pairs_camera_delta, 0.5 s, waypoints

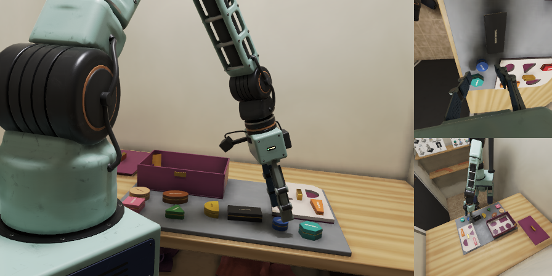R 164 150 825, 27 92 27, -11 -25 96, 66. Camera 397, 7 -97 -24

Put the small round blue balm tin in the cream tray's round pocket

position x=-1 y=+21 z=+5 rotation rx=+0.0 ry=+0.1 rz=+0.1 grip=-14
